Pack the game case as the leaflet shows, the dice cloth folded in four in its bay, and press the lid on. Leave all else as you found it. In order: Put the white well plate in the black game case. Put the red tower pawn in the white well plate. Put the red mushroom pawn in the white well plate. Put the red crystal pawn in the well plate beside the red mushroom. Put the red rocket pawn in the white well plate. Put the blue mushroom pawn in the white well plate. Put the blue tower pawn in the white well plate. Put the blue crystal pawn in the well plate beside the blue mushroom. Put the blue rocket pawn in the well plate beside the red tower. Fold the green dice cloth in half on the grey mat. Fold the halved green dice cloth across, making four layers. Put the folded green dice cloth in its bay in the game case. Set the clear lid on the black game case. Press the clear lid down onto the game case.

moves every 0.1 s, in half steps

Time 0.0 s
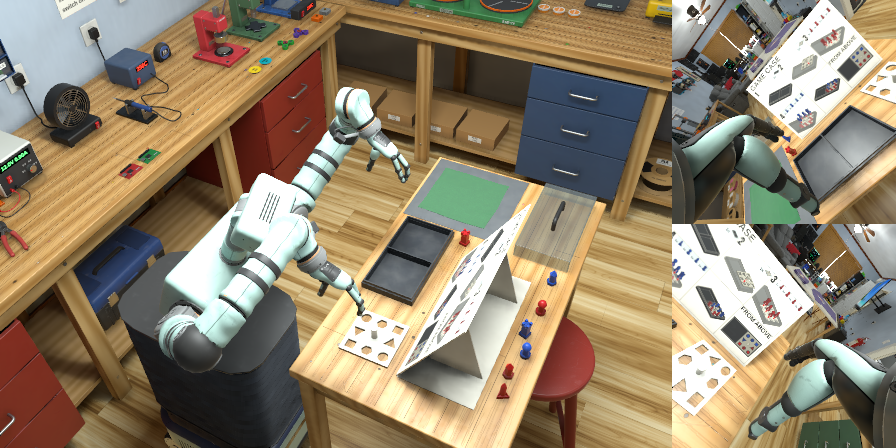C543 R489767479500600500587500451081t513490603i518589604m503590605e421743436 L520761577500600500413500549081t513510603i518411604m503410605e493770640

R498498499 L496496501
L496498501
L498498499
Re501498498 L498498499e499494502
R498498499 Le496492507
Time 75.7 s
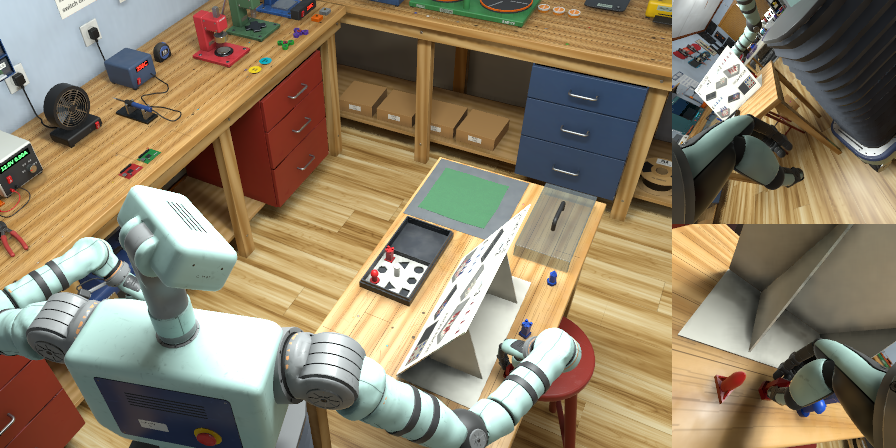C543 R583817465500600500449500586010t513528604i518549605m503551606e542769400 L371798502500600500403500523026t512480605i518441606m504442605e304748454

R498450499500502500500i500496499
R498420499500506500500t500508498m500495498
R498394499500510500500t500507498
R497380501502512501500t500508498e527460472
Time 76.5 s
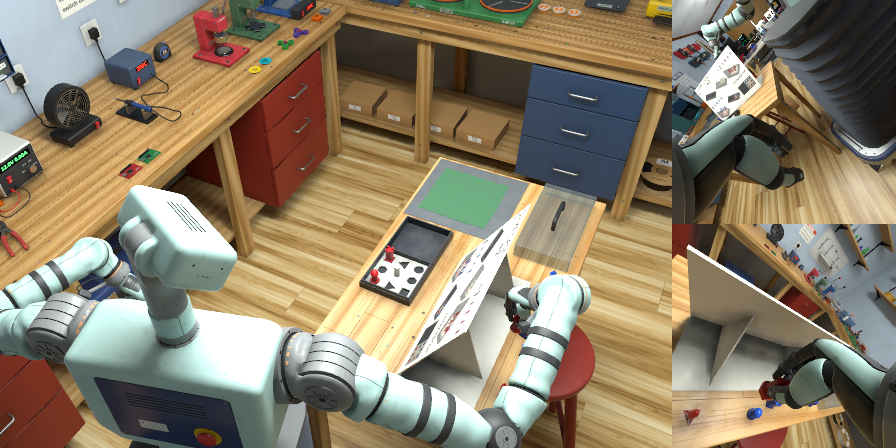C543 R581771466501600500464501593009t513528604i518549605m503551606e553752390 L371798502500600500403500523026t512480605i518441606m504442605e304748454

R485376514502516501500
R477380523502516501500
R465388537502516501500
R450416555502516501500e519444528
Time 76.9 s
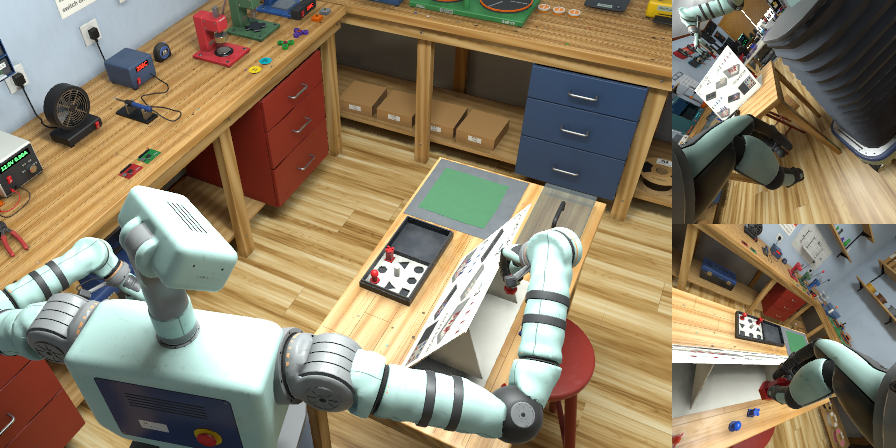C543 R575746473501600500476500597009t513528604i518549605m503551606e559735390 L372798502500600500403500523026t512480605i518441606m504442605e304748454

R433454575502518501500e515462542
R425478591502518501500e512468552
R424488596502518501500e509478567
R426494597502520501500e505488577
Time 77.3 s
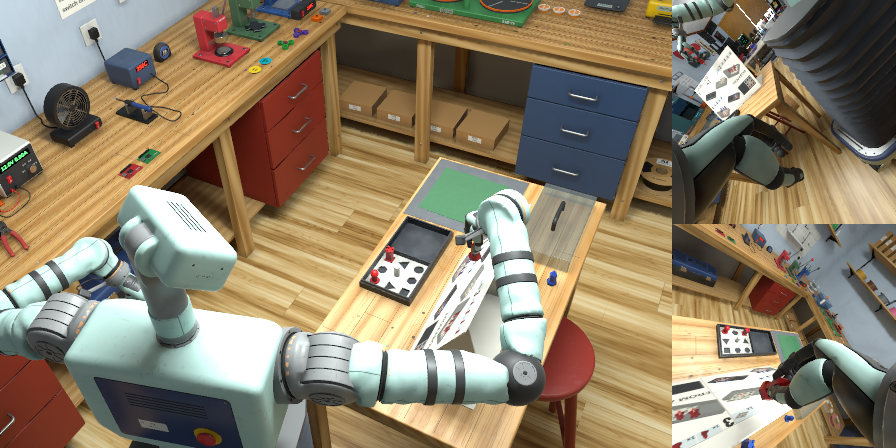C543 R560742490501600499488501599009t513528604i518549605m503551606e562727402 L371798502500600500403500523026t512480605i518441606m504442605e304747454

R426496597504520501500e500494588
R424498598504518501500e491508601
R424500599503518499500e481516611
R424502598503518499500
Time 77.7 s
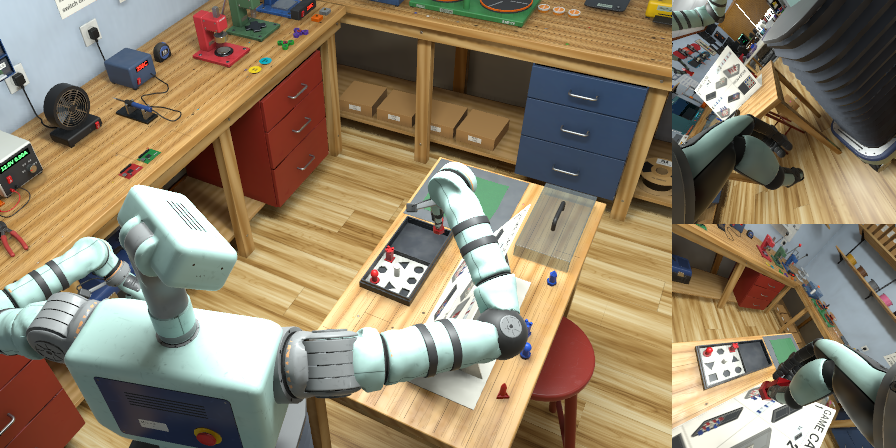C543 R542742515500600499505501600009t513528604i518549605m503551606e560727424 L371798502500600500403500523026t512480605i518441606m504442605e304747454

R424506599503518499500
R426510600503518499500
R426516597503518499500
R432538587503516499500
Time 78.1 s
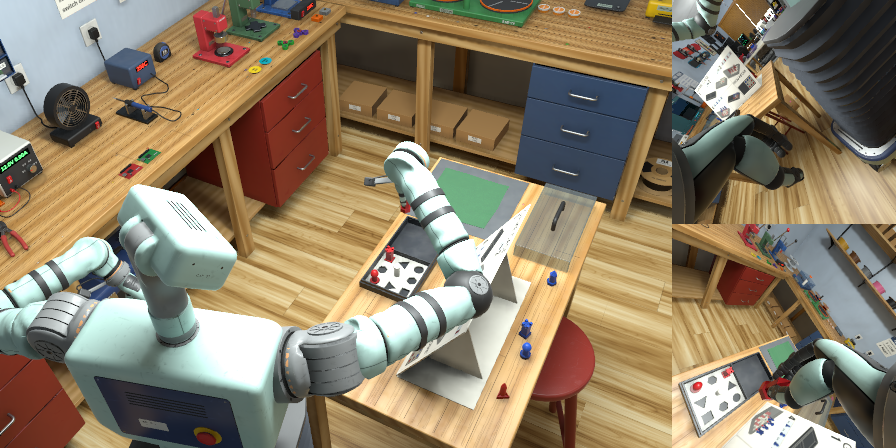C543 R526746536500600499520501598009t513528604i518549605m503551606e549729447 L371798502500600500403500523026t512480605i518441606m504442605e304747454

R443568572503516499500
R458594554503516499500
R471610536504516498500
R478616524504514498500
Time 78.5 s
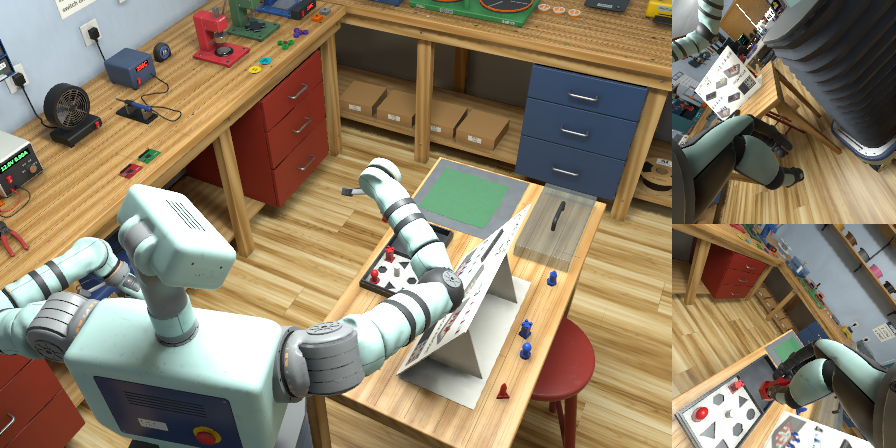C543 R517768547500600500532500595009t513528604i518549605m503551606e539738457 L371798502500600500403500523026t512480605i518441606m504442605e304747454

R486620517501514498500
R489622512500514500500
R490622508503512499500
R493618503501510498500
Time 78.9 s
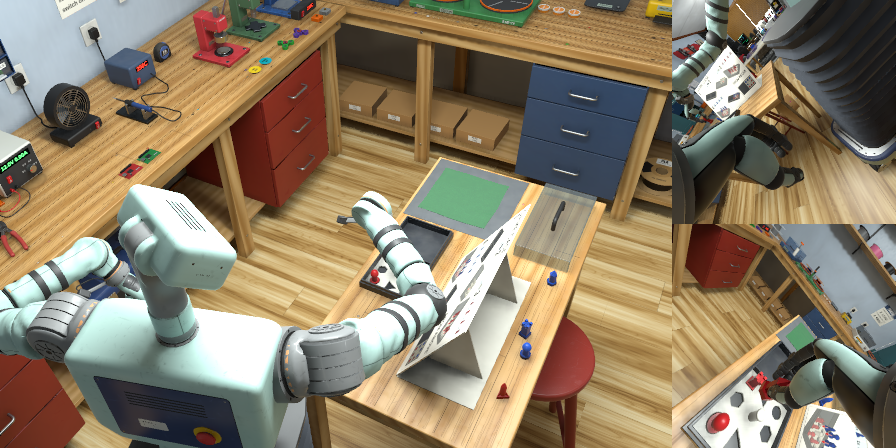C543 R515794550500600500542500591009t513528604i518549605m503551606e531749458 L371798502500600500403500523026t512480605i518441606m504442605e304747454

R496608499501510498500
R497586498
R497562498501502498500
R498538496
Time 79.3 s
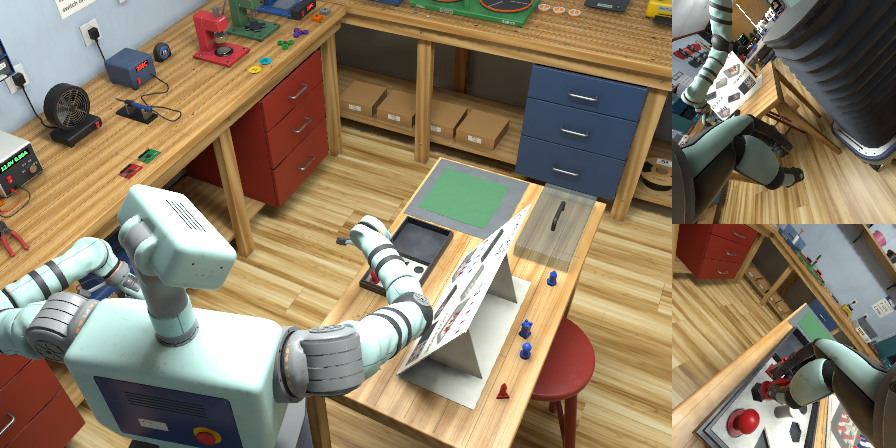C543 R515812550500600500546500589009t513528604i518549605m503551606e525756458 L371798502500600500403500523026t512480605i518441606m504442605e304747454

R499514497
hold
hold
hold
R499498497500506500500t499507498
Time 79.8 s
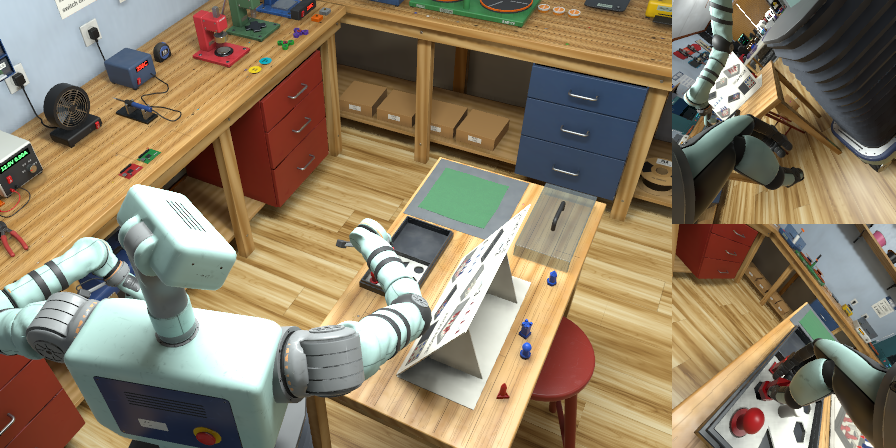C543 R515813550501600500545500589009t513528604i518549605m503551606e524757458 L371798502500600500403500523026t512480605i518441606m504442605e304747454

R498498499501514498500
R497498501502520497500
R497498501502522497500
R498500499502516497500
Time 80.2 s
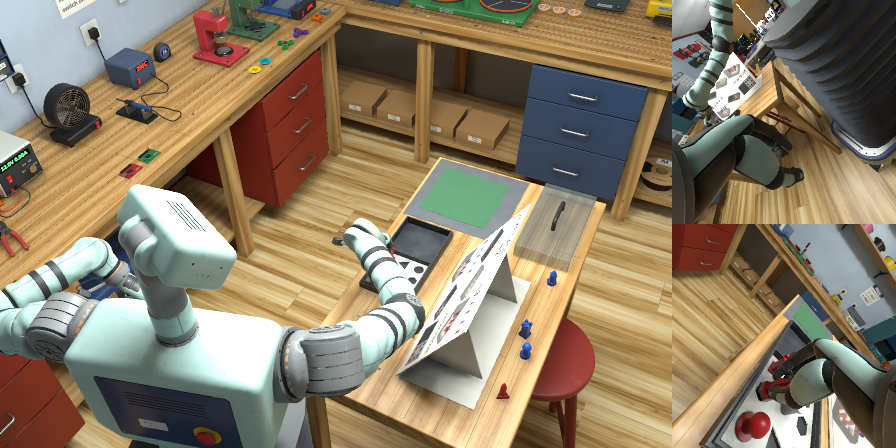C543 R514813551502600501557498582009t512528604i518548605m503551606e521758460 L371798502500600500403500523026t512480605i518441606m504442605e304747454

R498506499501506498500
R501508498
R502508497
R502508497
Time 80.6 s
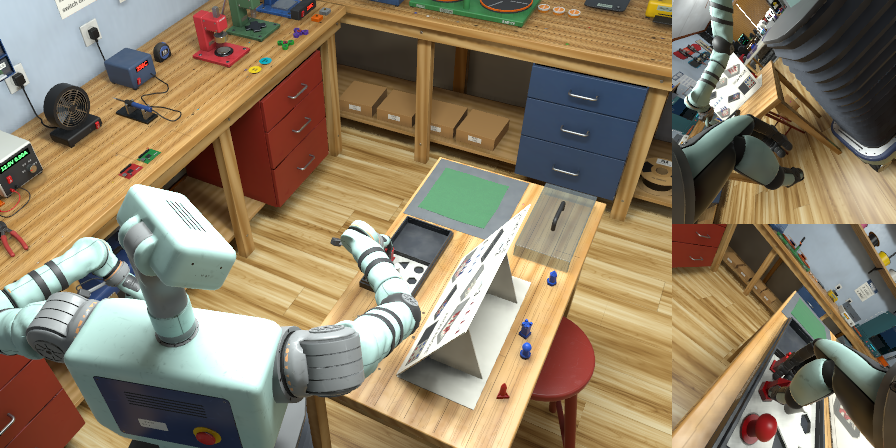C543 R514815551503600501559497580009t512528604i518548605m503551606e519759460 L371798502500600500403500523026t512480605i518441606m504442605e304747454

R501504498
R499500497
hold
hold
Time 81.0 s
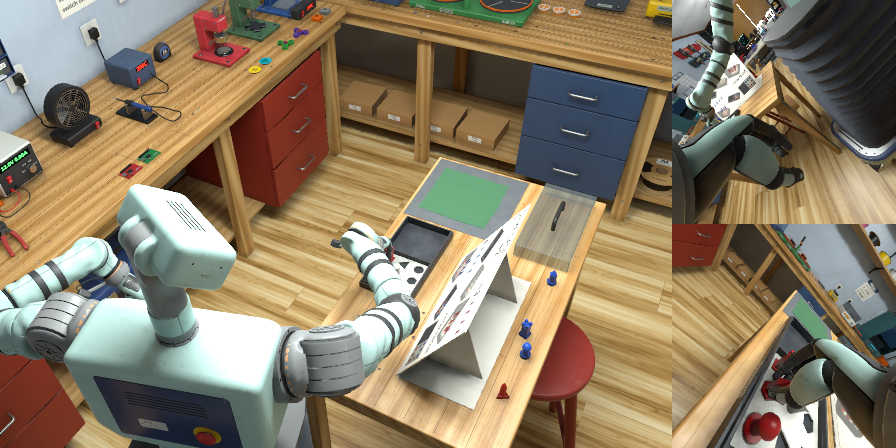C543 R514816551503600501559497580009t512528604i518548605m503551606e519759460 L371798502500600500403500523026t512480605i518441606m504442605e304747454

Rt501507498m501495498
Rt500503499i500498499m500498499
Rt500499500i500501500m500501500
Rt500499500
Rt500499500i500502500m500502500
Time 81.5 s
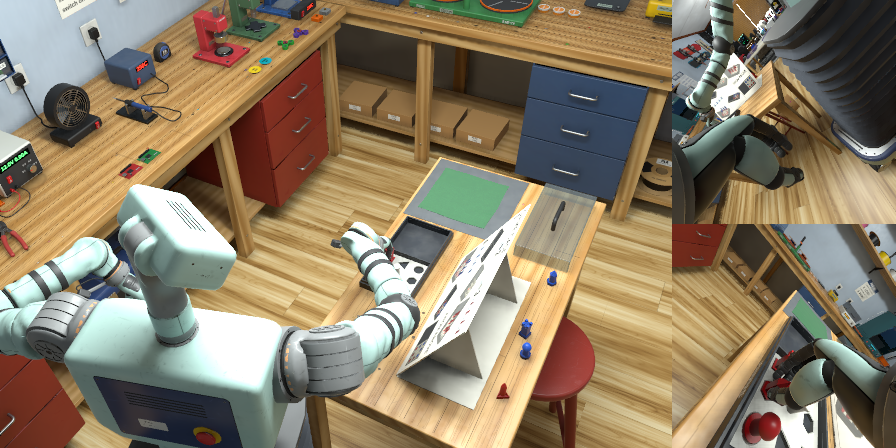C543 R514816551503600501559497580012t512526605i518549605m503553606e519759460 L371798502500600500403500523026t512480605i518441606m504442605e304747454

Rt500498500i500503500m500502500
Rt500496500i500504500m500504500
Rt501495500i500507500m500504500
Rt501497500
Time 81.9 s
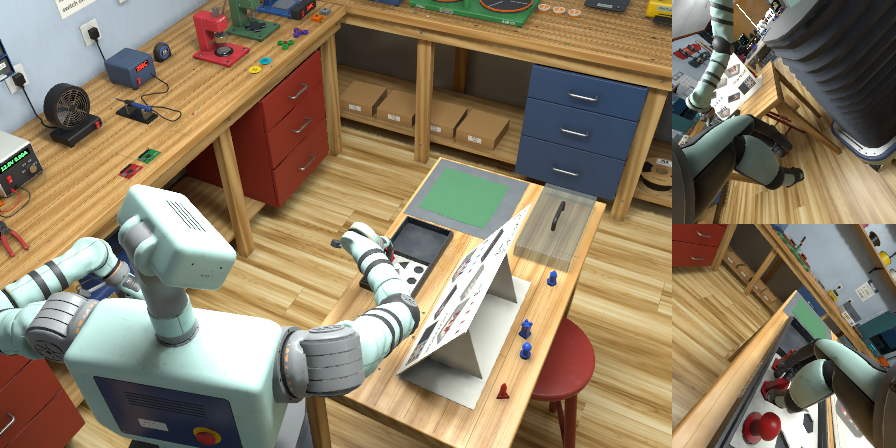C543 R514816551503600501559497580019t512523605i518553605m503556606e519759460 L371798502500600500403500523026t512480605i518441606m504442605e304747454

Rm500501499
hold
R501476498
R502446497500498500500
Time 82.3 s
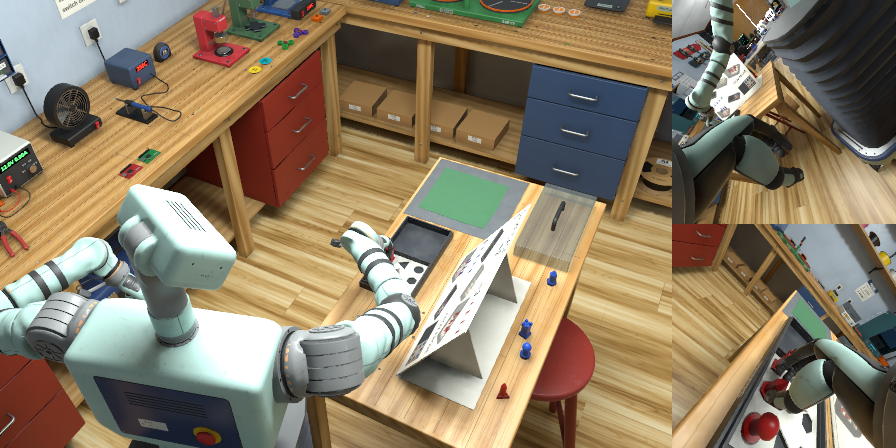C543 R514814551503600501559497580023t512522605i518557605m503557605e519759460 L371798502500600500403500523026t512480605i518441606m504442605e304747454

R503414495500492500500e534476497
R503390492499484502500e543464494
R507376486499478502500e548462490
R512372476500476500500e551458486
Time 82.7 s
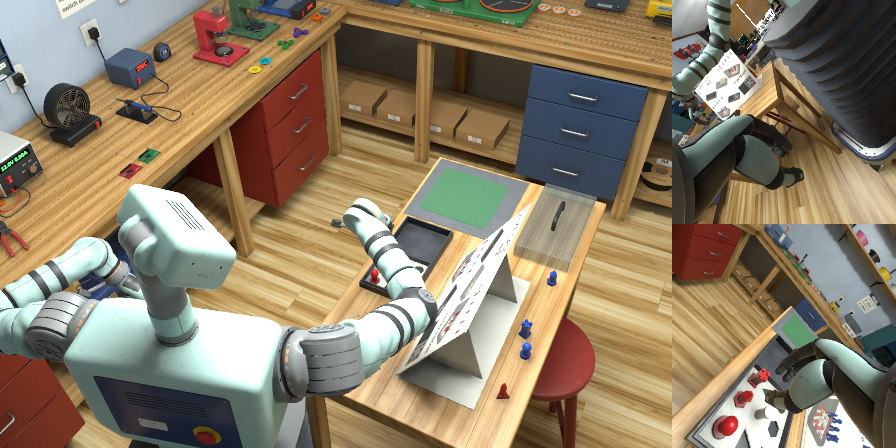C543 R515792550502600502550497586023t512522605i518557605m503557605e529752458 L371798502500600500403500523026t512480605i518441606m504442605e304747454

R518378464500474500500
R525382454497472501500
R533396438497470501500
R540410421499468502500
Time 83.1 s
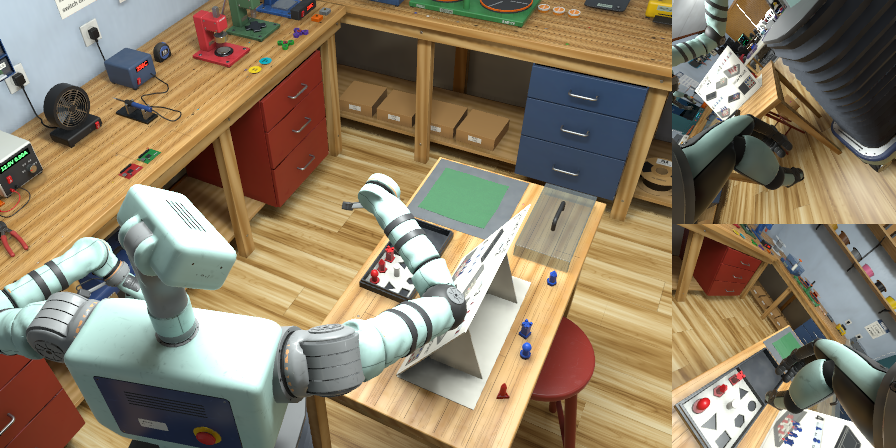C543 R520767540503600502531497595023t512522605i518557605m503557605e542743451 L371798502500600500403500523026t512480605i518441606m504442605e304747454

R551428406499468502500
R557446396497466501500
R558458392496464502500
R558464392496464502500
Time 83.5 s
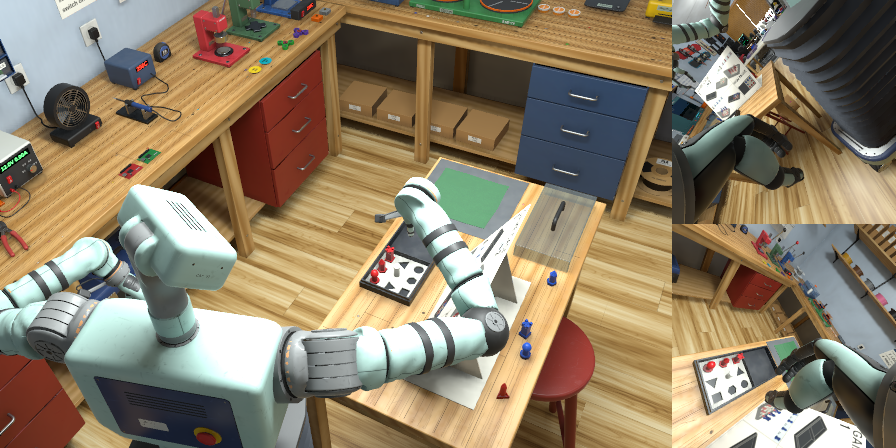C543 R532755518502600503505497600023t512522605i518557605m503557605e556736429 L371798502500600500403500523026t512480605i518441606m504442605e304747454

R561468391497464501500e530470387
R564474391497464501500e518478386
R564482391497464501500e508482394
R565488392497464501500e498494404
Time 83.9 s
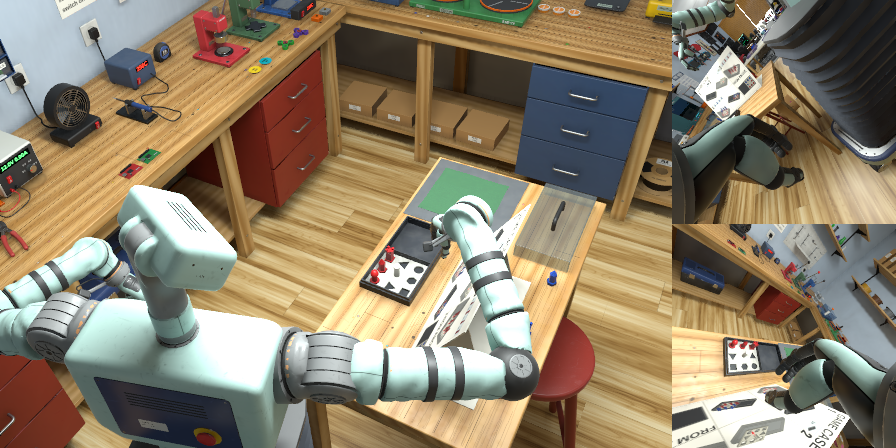C543 R546749495501600503478498597023t512522605i518557605m503557605e561731404 L371798502500600500403500523026t512480605i518441606m504442605e304748454

R567492393497464501500e491506421
R570498393496464499500e488512433
R570504393496464499500e487512445
R570508395496466499500
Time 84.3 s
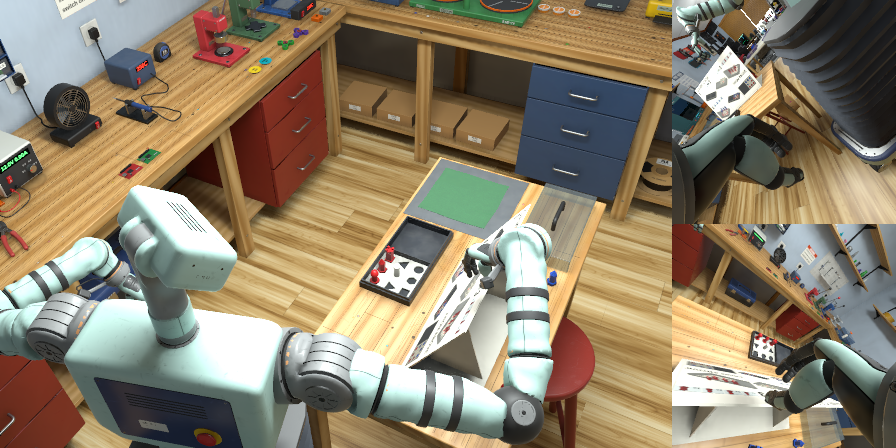C543 R562749472501600503452498588023t512522605i518557605m503557605e559735388 L371798502500600500403500523026t512480605i518441606m504442605e304748454

R561536408496466499500
R550572428497466501500
R536600447497468501500
R524616465496470499500e482558509
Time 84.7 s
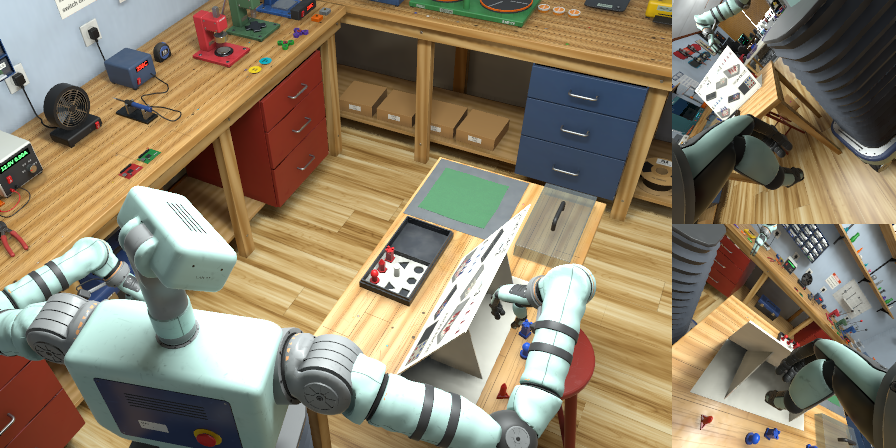C543 R574764456500600502431498573023t512522605i518557605m503557605e556742382 L371798501500600500403500523026t512480605i518441606m504442605e304748454

R515622479497472498500e481564521
R509622487498474499500e479562527
R504616491498476499500e478558531
R502608494498480499500e476554535
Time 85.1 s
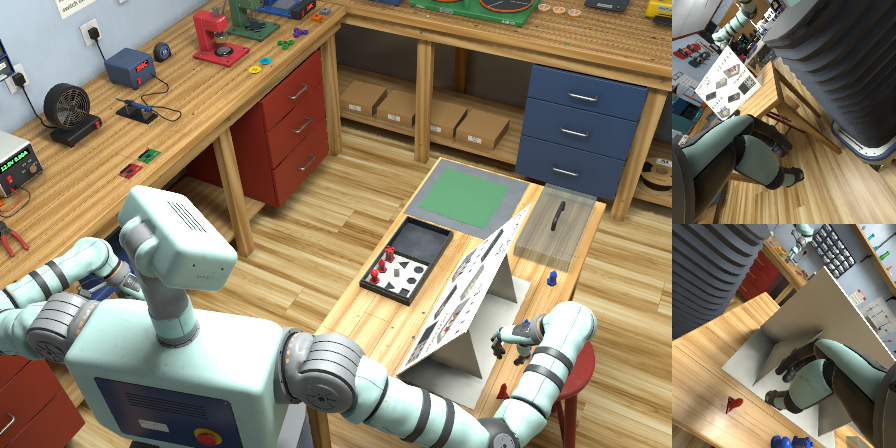C543 R577791452499600501418499557023t512522605i518557605m503557605e551756387 L372798502500600500403500523026t512480605i518441606m504442605e304748454

R499590497498484499500
R498566499499488497500
R497536498499494497500
R498510499
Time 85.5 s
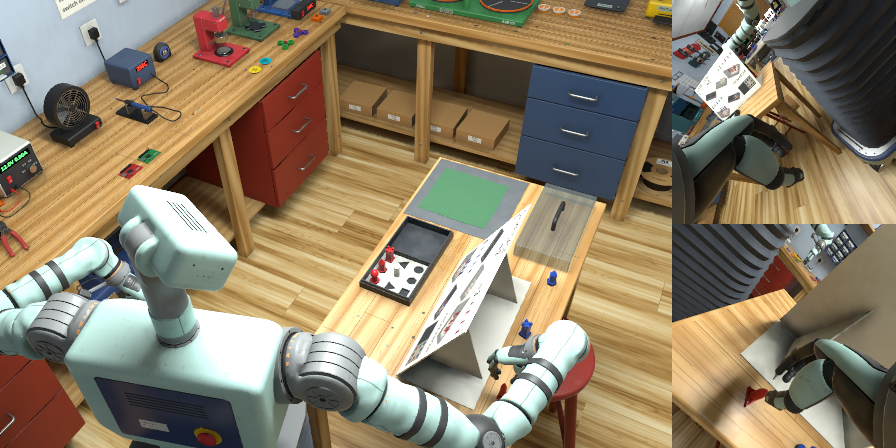C543 R577807452499600501413499549023t512522605i518557605m503557605e547762393 L372798502500600500403500523026t512480605i518441606m504442605e304748454

hold
hold
R501520496498492499500t500499500i500501500m501501500
R503542495500484500500
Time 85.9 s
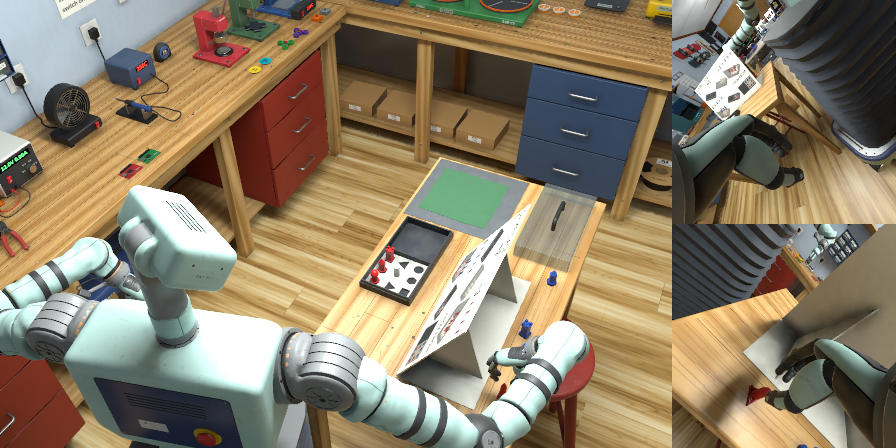C543 R577809452500600500412500547023t512522605i518557605m503557605e547763394 L371798502500600500403500523026t512480605i518441606m504442605e304748454

R501544498500484500500
R498536499499486497500
R498520499501492498500
hold
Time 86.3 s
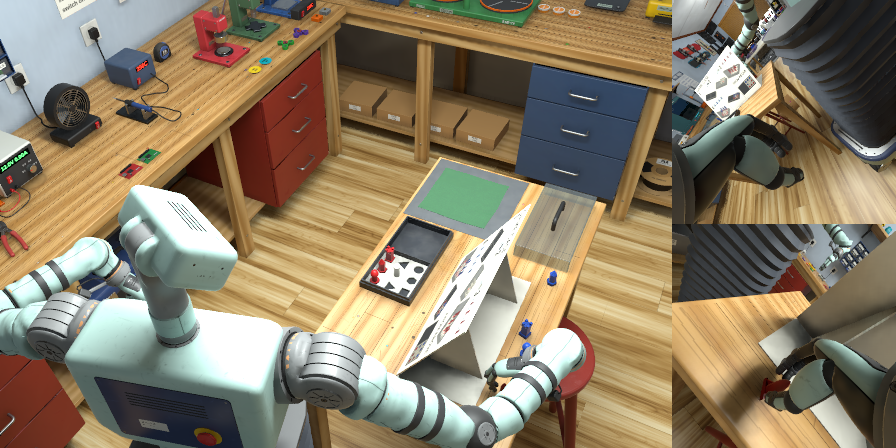C543 R577818451500600500407500537025t512521604i518558605m504558605e546765399 L372798502500600500403500523026t512480605i518441606m504442605e304748454

R498496499
hold
hold
hold
Rt500505500i500496500m500495500
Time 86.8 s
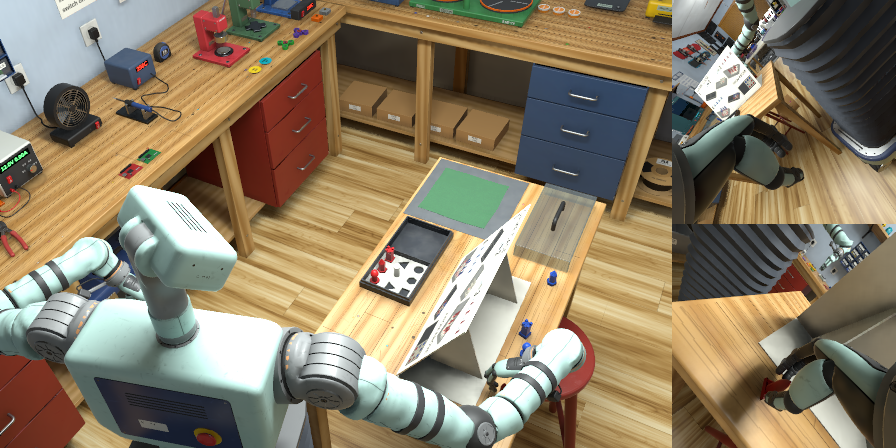C543 R577818452500600500407500538024t512521604i518558605m504558605e546765399 L371798502500600500403500523026t512480605i518441606m504442605e304748454

hold
Rt500505500i500496500
Rt500505500i500495500m500495500
Rt500504500m500495500
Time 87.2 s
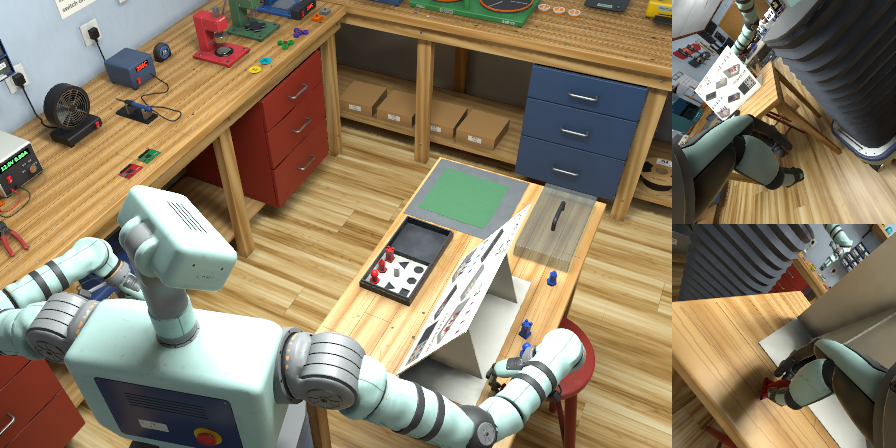C543 R577818451500600500407500538012t512527605i518552605m504552605e546765399 L371798502500600500403500523026t512480605i518441606m504442605e304748454

Rt500504500i500495500
Rt501500500i500495500m499500500
Ri500495500
Ri499495500
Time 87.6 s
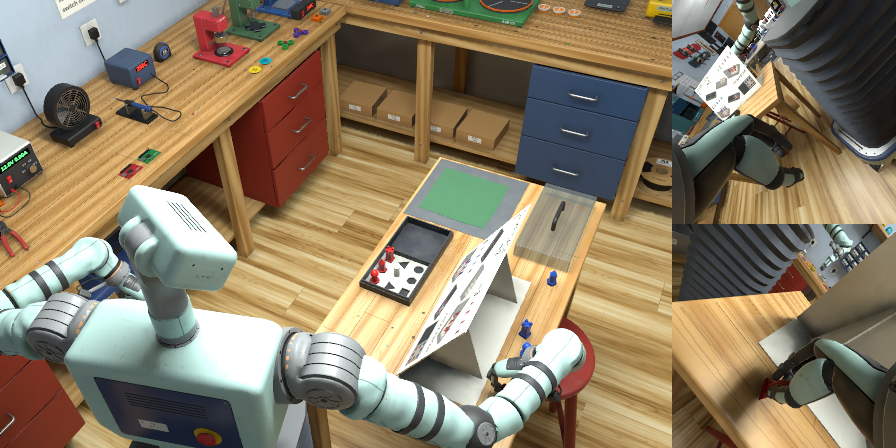C543 R577818451500600500407500538009t513527605i518547605m503551605e546765399 L371798502500600500403500523026t512480605i518441606m504442605e304748454

Ri499495500
Rt500503499i500499499m501499499
Rt500506498i500498498m501497499
R498482499t500506499i500499499
